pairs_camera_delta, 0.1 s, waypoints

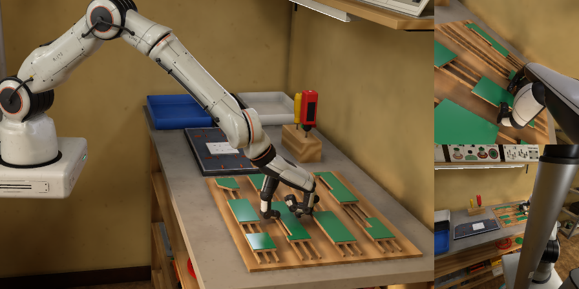R 179 191 1575, -3 94 33, 98 -5 21, 21, tips 24 37 155, 24 97 157, 9 62 106, -14 57 94, -30 55 85. Base. Camera 726, 3 -94 -34

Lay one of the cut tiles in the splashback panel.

rotation rx=+0.2 ry=+0.8 rz=+0.3 grip=-5 thumb thumb_x=+0 thumb_y=+2 thumb_z=+0 index index_x=+1 index_y=-6 index_z=-2 middle middle_x=+0 middle_y=+0 middle_z=-2 ring ring_x=+0 ring_y=+0 ring_z=-1 little little_x=+1 little_y=+1 little_z=-1 | base forward=+0 left=+0 turn_left=+0.0
